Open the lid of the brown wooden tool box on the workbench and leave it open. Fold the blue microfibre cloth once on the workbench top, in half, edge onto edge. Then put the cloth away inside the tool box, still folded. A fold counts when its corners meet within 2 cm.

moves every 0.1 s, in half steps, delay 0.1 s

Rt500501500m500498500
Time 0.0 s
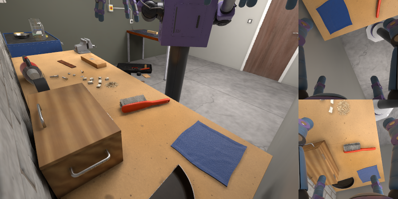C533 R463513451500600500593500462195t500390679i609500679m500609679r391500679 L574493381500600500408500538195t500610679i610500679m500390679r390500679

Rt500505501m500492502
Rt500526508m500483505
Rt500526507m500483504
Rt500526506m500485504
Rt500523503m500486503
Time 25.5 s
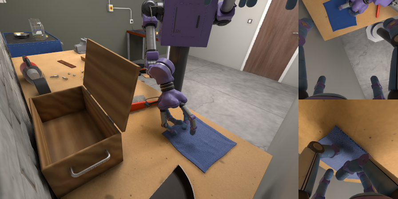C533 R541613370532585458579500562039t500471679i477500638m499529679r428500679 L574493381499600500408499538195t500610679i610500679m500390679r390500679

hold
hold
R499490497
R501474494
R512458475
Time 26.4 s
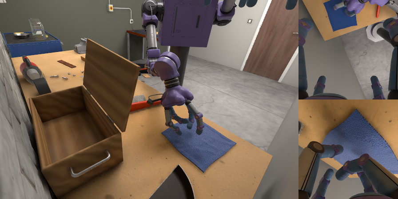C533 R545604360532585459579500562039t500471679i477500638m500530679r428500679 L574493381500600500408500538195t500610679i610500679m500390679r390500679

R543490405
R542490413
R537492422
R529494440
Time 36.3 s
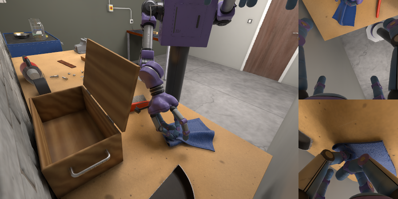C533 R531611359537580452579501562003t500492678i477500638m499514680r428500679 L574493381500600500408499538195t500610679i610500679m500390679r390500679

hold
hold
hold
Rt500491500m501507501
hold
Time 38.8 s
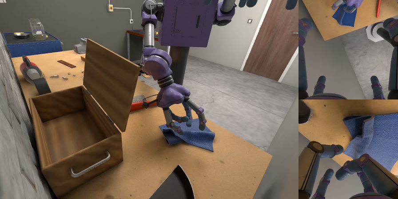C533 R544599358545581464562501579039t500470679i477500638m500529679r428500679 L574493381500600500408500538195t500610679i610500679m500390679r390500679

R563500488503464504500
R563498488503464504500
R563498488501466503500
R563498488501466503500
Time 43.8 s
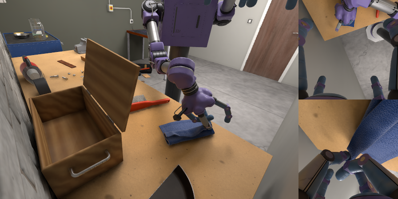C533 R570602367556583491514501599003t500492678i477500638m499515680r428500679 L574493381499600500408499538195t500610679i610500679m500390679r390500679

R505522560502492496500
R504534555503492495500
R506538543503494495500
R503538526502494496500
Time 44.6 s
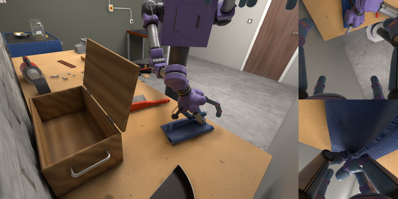C533 R571612384560580496507500600003t500492678i477500638m498515680r428500679 L574493381500600500408499538195t500610679i610500679m500390679r390500679

Rt500501499m502493496
Rt500491500m502507501
hold
Rt500491500m501507501
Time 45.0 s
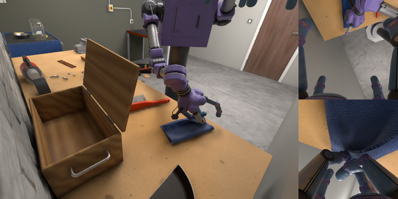C533 R571612384560580496507500600005t500490677i477500638m499515679r428500679 L574493381500600500408500538195t500610679i610500679m500390679r390500679

Rt500489500m500507500
Rt500487502m500507500
Rm500507500
Rt500494501m500507500
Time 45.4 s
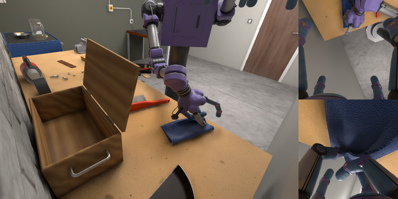C533 R571612384560580496507500600028t500476678i477500638m500524680r428500679 L574493381500600500408500538195t500610679i610500679m500390679r390500679

Rm500504499
hold
hold
hold
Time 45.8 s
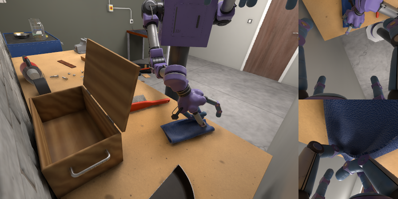C533 R571612384560580496507500600039t500471679i477500638m500530679r428500679 L574493381500600500408500538195t500610679i610500679m500390679r390500679

R500484500
R498466499
R493448497499506502500
R484440492501514503500
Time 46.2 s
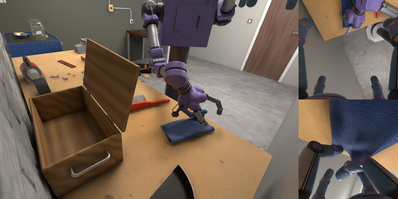C533 R571607384560580496508500600040t500470679i477500638m500530679r428500679 L574493381500600500408499538195t500610679i610500679m500390679r390500679

R471452486502524501500
R460474481502530501500
R457492479501534503500
R457496479503536504500
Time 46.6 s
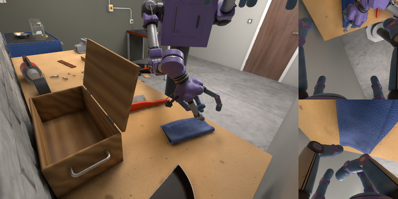C533 R564599380557581485526499597040t500470679i477500638m500530679r428500679 L574493381499600500408499538195t500610679i610500679m500390679r390500679

R457498479503536504500
R457496479501536503500
R457496479501536503500
R457496479501536503500
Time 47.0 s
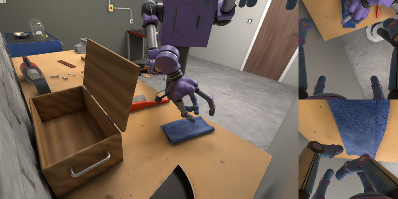C533 R555598375550582472551499586040t500470679i477500638m500530679r428500679 L574493381499600500408499538195t500610679i610500679m500390679r390500679

R458498477503536504500
R458498477503536504500
R458496477500538504500
R459496478500536504500
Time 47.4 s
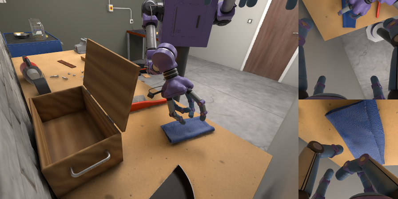C533 R545597370539584462572498570040t500470679i477500638m500530679r428500679 L574493381499600500408499538195t500610679i610500679m500390679r390500679

R463496480501534503500
R465498481501530503500
R474498485501524503500
R482498491501516503500
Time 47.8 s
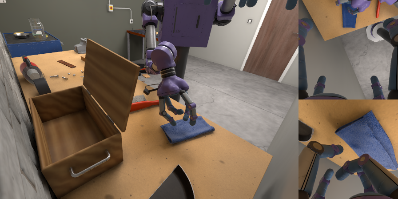C533 R537597366528585454586499551040t500470679i477500638m500530679r428500679 L574493381500600500408499538195t500610679i610500679m500390679r390500679

R491498496499508502500
R496500498
hold
hold
hold
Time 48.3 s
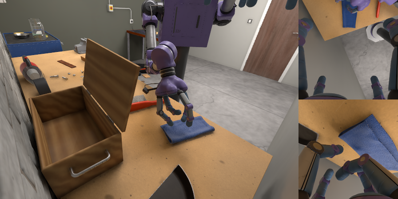C533 R535596365525585453589500546040t500470679i477500638m500530679r428500679 L574493381500600500408500538195t500610679i610500679m500390679r390500679

R497508507500502500500
R494518517
R489530528500504500500
R486538533500504500500
R489538528500504500500
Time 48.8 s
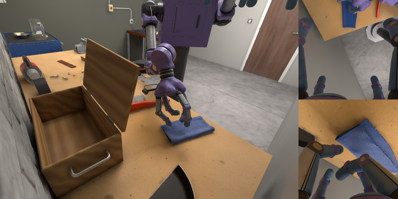C533 R534600368524585452590500545040t500470679i477500638m500530679r428500679 L574493381500600500408499538195t500610679i610500679m500390679r390500679

R493534519
R497530512
R497528507
R499524502
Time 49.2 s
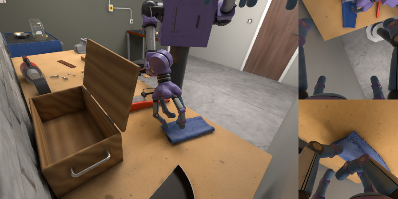C533 R532607373523585452590500543040t500470679i477500638m500530679r428500679 L574493381499600500408499538195t500610679i610500679m500390679r390500679

R500522500
R500514500500502500500
hold
hold
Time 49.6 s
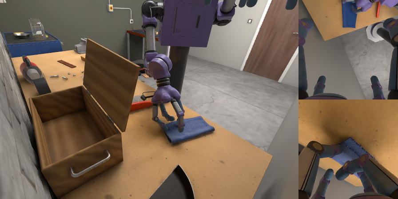C533 R532612373523585452590500543040t500470679i477500638m500530679r428500679 L574493381500600500408500538195t500610679i610500679m500390679r390500679

Rt500509501m500493500
Rt500510501
Rt500511500m500493500
Rt500512499m500493500
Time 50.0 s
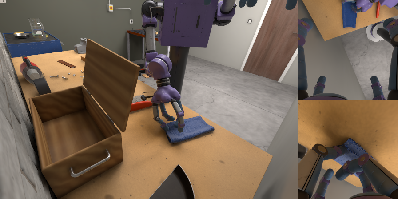C533 R532612373523585452591500542027t500478680i477500638m500525680r428500679 L574493381500600500408500538195t500610679i610500679m500390679r390500679

Rt500514497m500493500
Rt500514496m500493500
Rt500509496m500491498
Rm500490497
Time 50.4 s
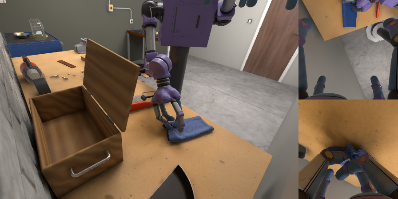C533 R532612373523585452591500542006t500494677i477500638m500519680r428500679 L574493381500600500408500538195t500610679i610500679m500390679r390500679

Rm500489496
Rm500488495
Rm500488494
Rm500488494
hold
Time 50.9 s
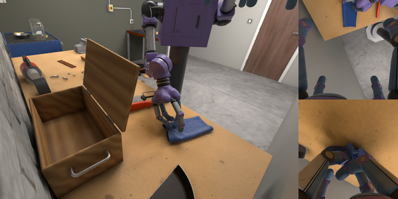C533 R532612373523585452591500542001t500493677i477500638m500514680r428500679 L574493381500600500408500538195t500610679i610500679m500390679r390500679

R499496502
R499484502
R499476502
R499472502
R501480503
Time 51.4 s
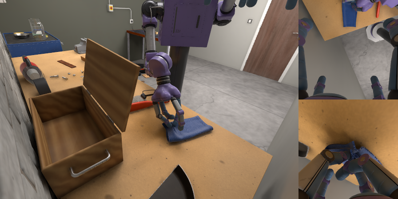C533 R532609373522585452591500542001t500493677i477500638m500514680r428500679 L574493381500600500408500538195t500610679i610500679m500390679r390500679

hold
R500498500
hold
hold
hold
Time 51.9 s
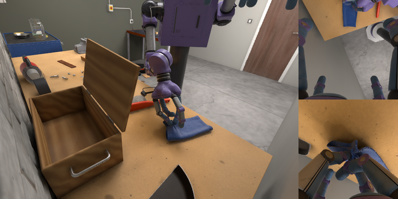C533 R532606374523585452591500542001t500493677i477500638m500514680r428500679 L574493381500600500408500538195t500610679i610500679m500390679r390500679

Rt500501499m500494496
Rt500492502m500501499
hold
hold
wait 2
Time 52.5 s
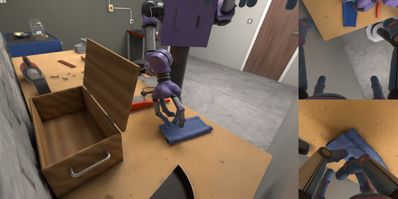C533 R532606374523585452591500542009t500485679i477500638m500514678r428500679 L574493381500600500408500538195t500610679i610500679m500390679r390500679

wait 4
Rt500491499m500494499
hold
Rt500491499m500495500
Rt500490498m500499501
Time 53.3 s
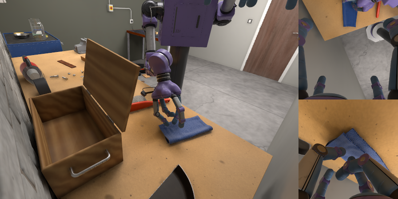C533 R532606374523585452591500542013t500477678i477500638m500510678r428500679 L574493381500600500408500538195t500610679i610500679m500390679r390500679

Rt500489499
Rt500486500
Rt500483502
Rt500485502
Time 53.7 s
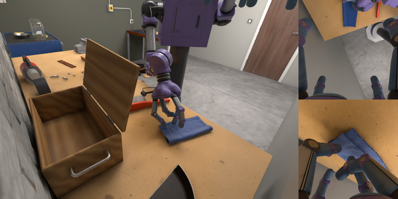C533 R532606374523585452591500542027t500463677i477500638m500510679r428500679 L574493381500600500408500538195t500610679i610500679m500390679r390500679

hold
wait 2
Rt500499500
hold
R496504498
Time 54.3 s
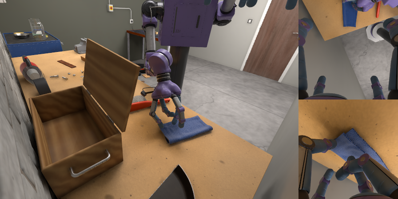C533 R532606374523585452591500542040t500450679i477500638m500510679r428500679 L574493381500600500408500538195t500610679i610500679m500390679r390500679

R490510493500504500500
R487518489
R491520491500504500500
R494520495
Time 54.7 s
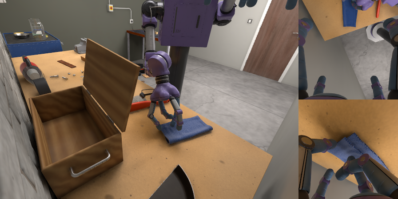C533 R530609372521585452591500540040t500450679i477500638m500510679r428500679 L574493381500600500408500538195t500610679i610500679m500390679r390500679

R496520498500502500500
R497518501
hold
R500502500
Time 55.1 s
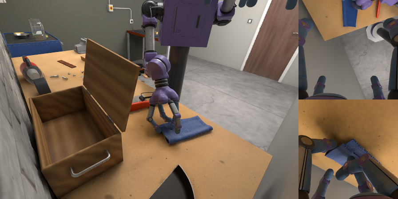C533 R529612372521585451592500539040t500450679i477500638m499510679r428500679 L574493381500600500408500538195t500610679i610500679m500390679r390500679

hold
hold
Rt500508504
Rt500510503
Rt500510503
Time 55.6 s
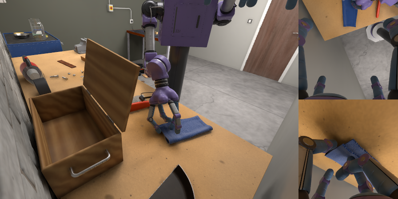C533 R529612372521585451592500539037t500454681i477500638m499510679r428500679 L574493381500600500408500538195t500610679i610500679m500390679r390500679

Rt500511502
Rt500511501
Rt500512500
Rt500513499
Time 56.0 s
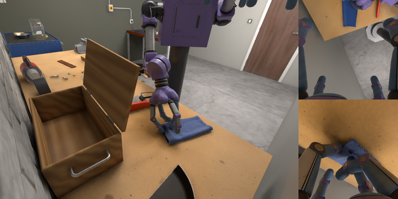C533 R529612372521585451592500539023t500467684i477500638m499510679r428500679 L574493381500600500408500538195t500610679i610500679m500390679r390500679

Rt500513499
Rt500513498
Rt500515496
Rt500514495
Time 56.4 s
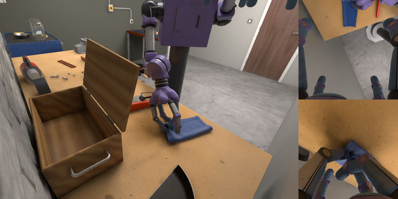C533 R529612372521585451592500539008t500483682i477500638m499510679r428500679 L574493381500600500408500538195t500610679i610500679m500390679r390500679

hold
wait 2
Rm501498499
R500498500
R499488502
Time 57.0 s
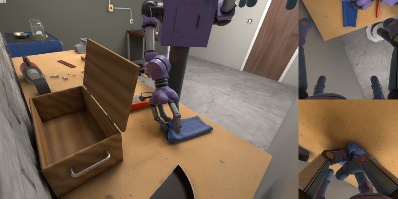C533 R529612372521585451592500539003t500489681i477500638m499512680r428500679 L574493381500600500408500538195t500610679i610500679m500390679r390500679

R498476504
R498468504
R498470504
R499482502
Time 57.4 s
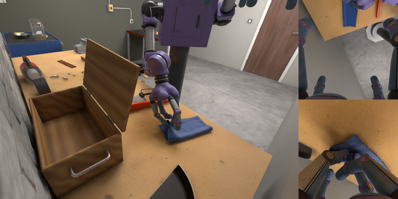C533 R529607372521585451592500539003t500490680i477500638m499513680r428500679 L574493381500600500408499538195t500610679i610500679m500390679r390500679

hold
hold
R496502509
R492504521
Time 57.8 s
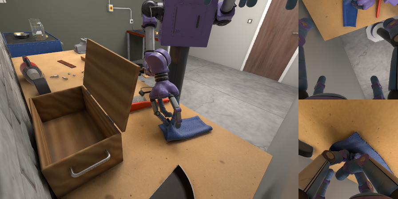C533 R529606373521585451592500539003t500490680i477500638m499513680r428500679 L574493381500600500408500538195t500610679i610500679m500390679r390500679

R490506526
R491506524
R494504513
hold
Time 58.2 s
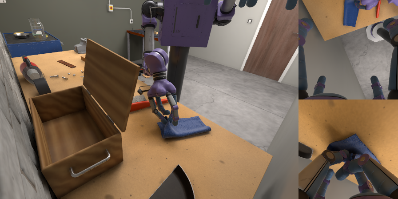C533 R527607378521585451592500539003t500490680i477500638m499513680r428500679 L574493381500600500408499538195t500610679i610500679m500390679r390500679

R500500500
hold
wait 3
R502488501
R504476502
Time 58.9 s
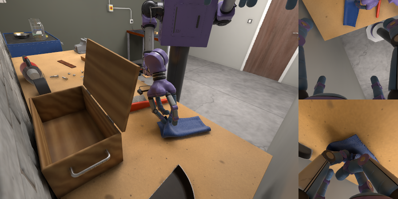C533 R526607378521585451592500539003t500490680i477500638m499513680r428500679 L574493381500600500408500538195t500610679i610500679m500390679r390500679

R507466503
R508466506
R507468508
R507474508
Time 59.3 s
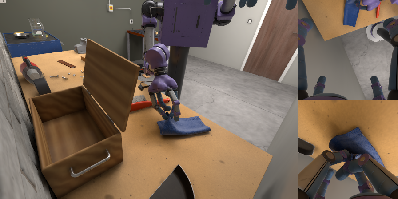C533 R528601379521585451592500539003t500490680i477500638m499513680r428500679 L574493381500600500408500538195t500610679i610500679m500390679r390500679

R505484504
hold
hold
hold
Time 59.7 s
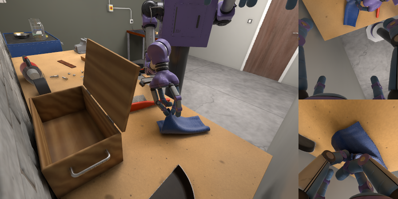C533 R529597380521585451592500539003t500490680i477500638m499513680r428500679 L574493381500600500408500538195t500610679i610500679m500390679r390500679

R506504510
R513506519
R515506525
R514506522
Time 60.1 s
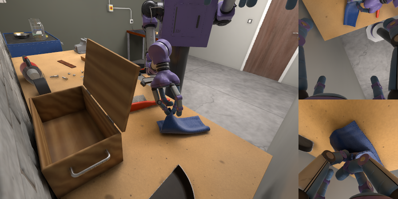C533 R530598382521585451592500539003t500490680i477500638m499513680r428500679 L574493381500600500408499538195t500610679i610500679m500390679r390500679

R509506513
R502502505
hold
hold
hold
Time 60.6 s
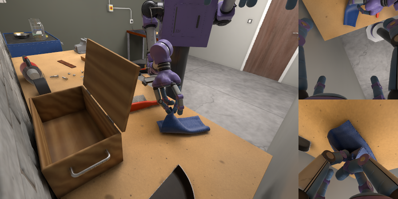C533 R532599385521585451592500539003t500490680i477500638m499513680r428500679 L574493381500600500408500538195t500610679i610500679m500390679r390500679

hold
R495514497
R489526495
R483534494
R481534493
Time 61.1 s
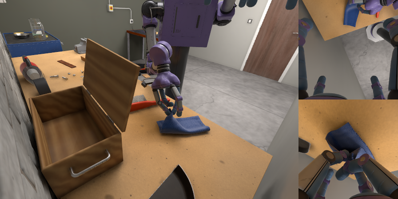C533 R531601384521585451592500539003t500490680i477500638m499513680r428500679 L574493381500600500408500538195t500610679i610500679m500390679r390500679

R483534494
R487530496
R492518498
hold
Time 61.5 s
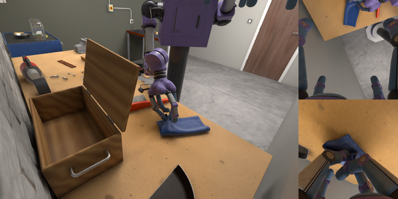C533 R527608383521585451592500539003t500490680i477500638m499513680r428500679 L574493381500600500408499538195t500610679i610500679m500390679r390500679

hold
hold
Rt500492500m501507501
Rt500491500
Rt500491500m501507501
